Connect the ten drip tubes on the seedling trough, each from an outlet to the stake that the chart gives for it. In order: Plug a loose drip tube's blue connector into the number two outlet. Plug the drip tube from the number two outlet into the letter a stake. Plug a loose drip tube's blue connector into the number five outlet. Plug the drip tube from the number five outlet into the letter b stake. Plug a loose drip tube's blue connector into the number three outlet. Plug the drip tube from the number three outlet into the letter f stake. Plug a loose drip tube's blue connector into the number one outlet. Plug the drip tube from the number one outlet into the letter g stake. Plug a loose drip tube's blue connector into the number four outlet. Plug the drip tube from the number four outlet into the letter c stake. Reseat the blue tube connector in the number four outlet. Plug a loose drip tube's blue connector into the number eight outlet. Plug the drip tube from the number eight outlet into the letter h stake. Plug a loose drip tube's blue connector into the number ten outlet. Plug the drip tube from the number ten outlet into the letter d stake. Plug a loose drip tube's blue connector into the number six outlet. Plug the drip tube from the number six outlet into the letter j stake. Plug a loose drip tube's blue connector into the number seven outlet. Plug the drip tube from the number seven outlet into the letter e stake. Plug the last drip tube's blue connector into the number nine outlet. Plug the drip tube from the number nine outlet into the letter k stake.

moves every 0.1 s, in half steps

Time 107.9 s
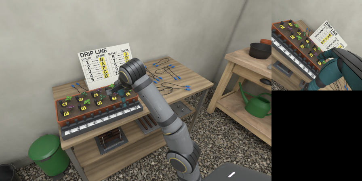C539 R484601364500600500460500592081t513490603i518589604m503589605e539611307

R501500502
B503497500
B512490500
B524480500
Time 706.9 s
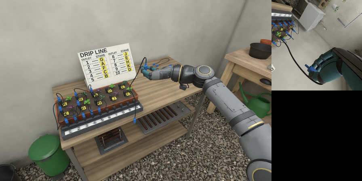C539 R511574380447507585415500447008t513529604i518550605m503550605e581590283

R493508498
R483520492
R468534484
R456546477
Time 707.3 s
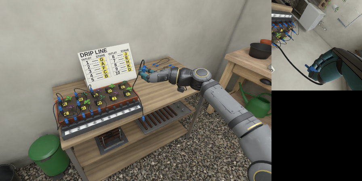C539 R508577378447507585415500447008t513529604i518550605m503550605e581589282

R445560475
R435572471e517500495
R431576470e545516518
R430576468e566534541
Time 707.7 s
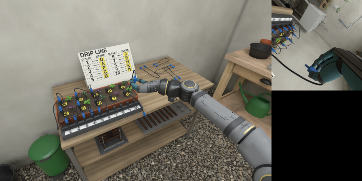C539 R498588374447508585415500447008t513529604i518550605m503550605e582589280

R437574469
R443578471
R456588477
R466600483
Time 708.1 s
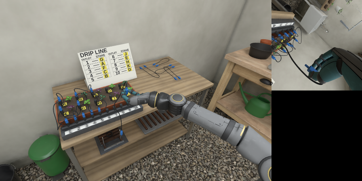C539 R490600370448508585415500447008t513529604i518550605m503550605e592596289

R476604490
R481606493
R484608496
R487610500
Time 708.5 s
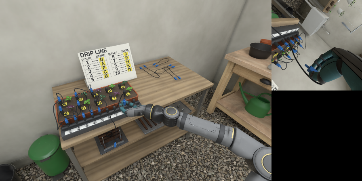C539 R487616369447507585415500447008t513529604i518550605m503550605e599609300

R487612504
R484608511t500514495
R481600526
R481588543
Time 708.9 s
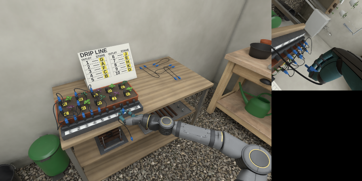C539 R485631371447507585415500447008t513529604i518550605m503550605e601623308

R479574558
R481560564500500500500
R484546559e470554532
R489532549
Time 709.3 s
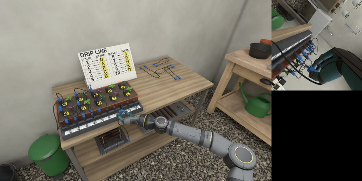C539 R482641380447507585415500447008t513529604i518550605m503550605e597632314

R495520533
hold
hold
R501500502
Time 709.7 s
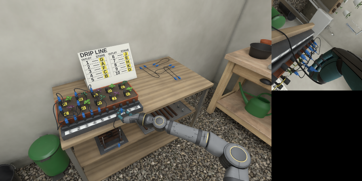C539 R481643383447507585415500447008t513529604i518550605m503550605e595636316

hold
hold
hold
hold
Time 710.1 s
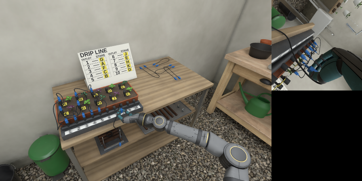C539 R481643383447507585415500447008t513529604i518550605m503550605e595636316

hold
hold
hold
hold
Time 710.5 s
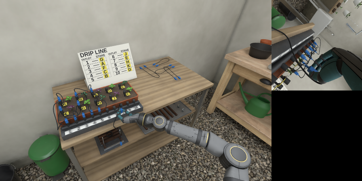C539 R481643383447507585415500447008t513529604i518550605m503550605e595636316

hold
hold
hold
hold
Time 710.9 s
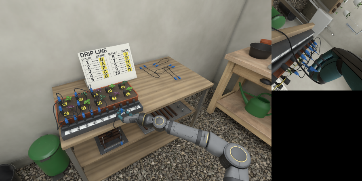C539 R481643383447507585415500447008t513529604i518550605m503550605e595636316

hold
hold
hold
hold
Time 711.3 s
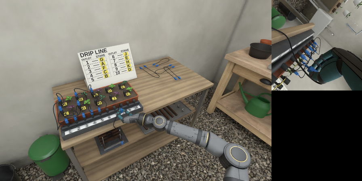C539 R481643383447507585415500447008t513529604i518550605m503550605e595636316

hold
hold
hold
hold
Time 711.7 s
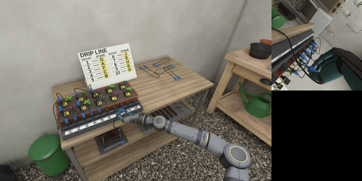C539 R481643383447507585415500447008t513529604i518550605m503550605e595636316

hold
hold
R498498509
R497498520498500499500
R496498535
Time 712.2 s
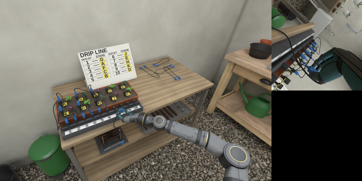C539 R481643384447507585415500447008t513529604i518550605m503550605e594636317

R496500549495500497500
R494502558493500496500e458508514
R495506568492500494500
R492508571492502494500t502514495i500490496
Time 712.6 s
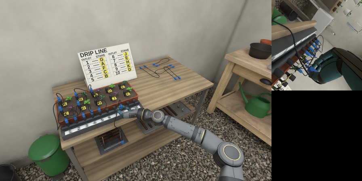C539 R480644392447511584415500447008t513529604i518550605m503550605e589637318

R490510574
R489510570495502497500
R489510564
R490508553i498492497m500496499
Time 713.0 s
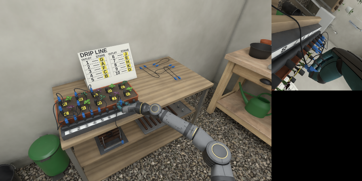C539 R479645403448515584415500447008t513529604i519549605m503550605e579639321

R491506540500500500500
hold
hold
Ri500490496
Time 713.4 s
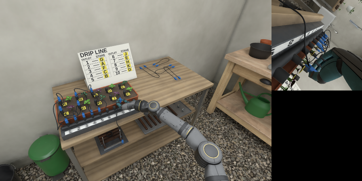C539 R478646408448515584415500447008t513529604i517550605m503550605e573641322

hold
hold
hold
R501502502
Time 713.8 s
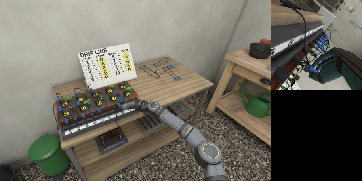C539 R478646408448515584415500447008t513529604i518549605m503550605e573641322

R502504501
R503508503
R502508501
R503508503
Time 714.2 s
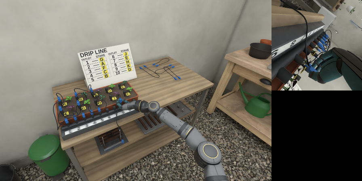C539 R478647408448515584415500447008t513529604i518549605m503550605e573642322

R501506502
R501504502
hold
hold
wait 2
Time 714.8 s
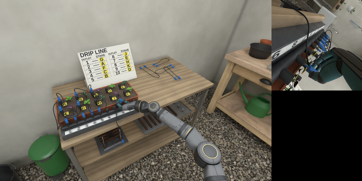C539 R478648409448515584415500447008t513529604i518549605m503550605e573642322

R502500499
R501502498i499491497m500495498
hold
R502504499
R502504499
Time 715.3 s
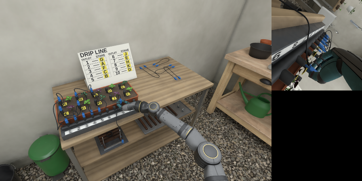C539 R478649408448515584415500447008t513529604i518550605m503550605e573643322

R502504501
R500504500
R500504500
R500504500
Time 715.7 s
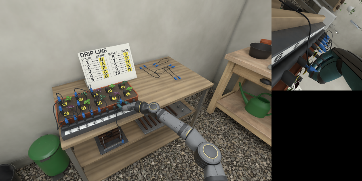C539 R478649408448515584415500447008t513529604i518550605m503550605e573643322

R500504500
R500506500
R500506500
R500506500
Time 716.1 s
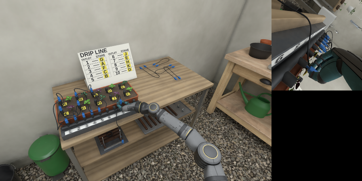C539 R478650408448515584415500447008t512529604i518549605m503550605e573644322

R500506500
hold
hold
R501504502
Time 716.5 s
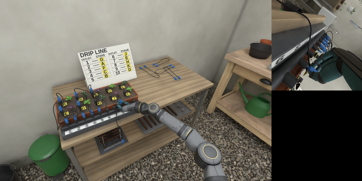C539 R478650408448514584415500447008t512529604i518549605m503550605e574644322

hold
hold
hold
hold
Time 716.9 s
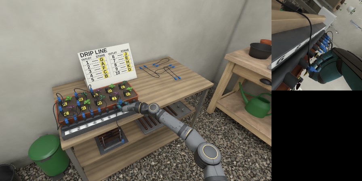C539 R478651408448514584415500447008t512529604i518549605m503550605e573644322

hold
hold
Rt504517493i499488495m501493496
Rt505524489i499484492m501491495
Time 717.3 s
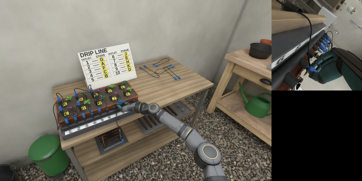C539 R478651408448514584415500447007t513529604i518549605m503550605e573644322

Rt505525488i499483492m501490495
R500504500t504526488i498483492
R502506501t504527488i495485493
R505508503
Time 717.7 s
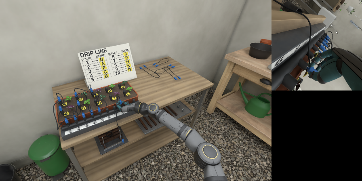C539 R478651408448514584415500447007t512529604i523547604m503549605e573644322

R505510503t506528487
R503510503
R502510501i496483492
R502512501
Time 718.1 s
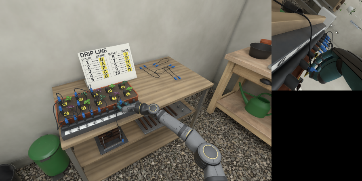C539 R478651408448514584415500447007t511529604i520548604m503549605e574645322

R501512502
R501514504
R501514504
R501516504t509527487
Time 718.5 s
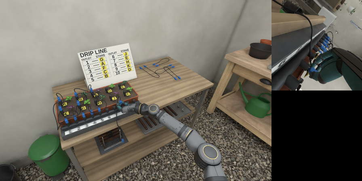C539 R478652408448514584415500447007t511529604i520548604m503549605e574645322

R501516504
R501518504
R501518502
R501518502
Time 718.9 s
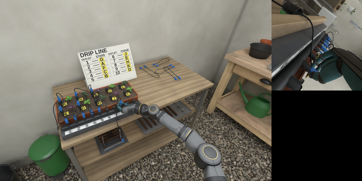C539 R478653408448514584415500447007t511529604i520548604m503549605e574646322

R501516502
R501518502t510528487i496482492
hold
R501518502
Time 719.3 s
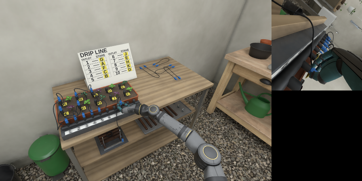C539 R478653408448514584415500447007t511529604i519548605m503549605e574646322

hold
hold
R501504502t511528486
R499494502
R499490502
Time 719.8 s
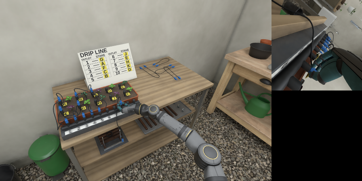C539 R478653408448514584415500447007t512529604i519548605m503549605e574646322

hold
R501494502
hold
hold
hold
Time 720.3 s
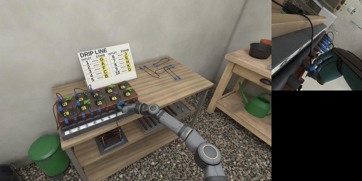C539 R478652408448515584415500447007t515529604i519549605m503548604e574645322

hold
hold
hold
R500496500
hold
Rt505528486i497481490
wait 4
R500500500t502515495i498490496m500496499
Rt500499500i500499500m500499500
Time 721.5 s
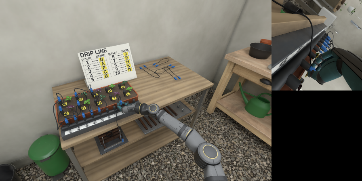C539 R478652408448515584415500447008t515529605i520549605m503549605e574645322

Ri500501500m500501500
Rt500499500i500502500m500502500
Rt500499500i500502500m500503500
Rt500498500i500502500m500503500
Rt499495500i499505500m500505500
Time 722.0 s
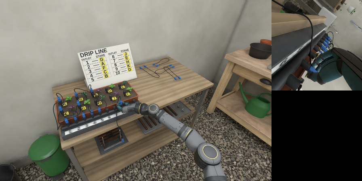C539 R478652408448515584415500447013t515526605i520551605m503551605e574645322

hold
Rt498498500i498503500
R502500499
hold
hold
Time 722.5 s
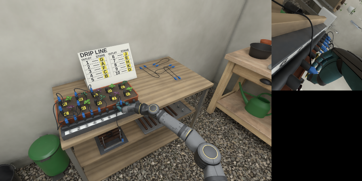C539 R478652408448515584415500447021t513522605i518556605m503556605e574645322

hold
R509498487
R517496472i500501500
R531494449
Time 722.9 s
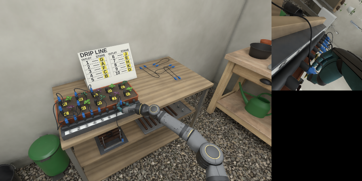C539 R479652406448515584415500447021t513522605i518556605m503556605e576644322

R538494431498500499500t500498500i500502500m501503500
R536498408495502497500
R529504393493504496500i500502500
R523510381490506493500t500497500i500503500m500503500
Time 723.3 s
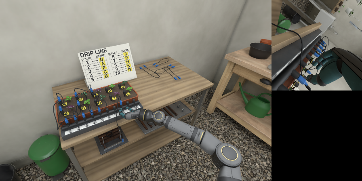C539 R484651395449516584414500448025t513521605i518558605m504558605e590640319

R518520378485508492500
R513544396485506492500t500497500i500502500
R509574422483504492500m500501500
R503598453485502492500
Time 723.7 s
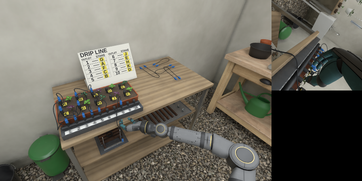C539 R486659378453525585413500452030t513518605i518560605m504561605e598631313

R501612475485500492500
R498620486488500493500
R498626492490500493500
R496622493490500495500
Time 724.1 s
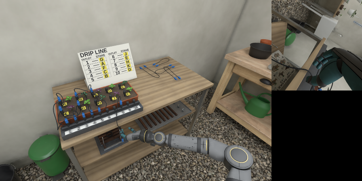C539 R486677375454532583412500452030t513518605i518560605m504561605e598637315

R496614493490500495500
R496594493492500494500
R498572494493500496500
R499546496
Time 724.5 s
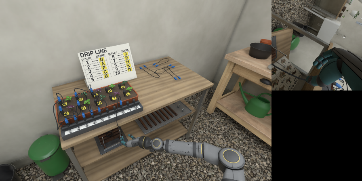C539 R486691374455537581412500452030t513518605i518560605m504561605e596646317

hold
hold
hold
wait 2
R500504500
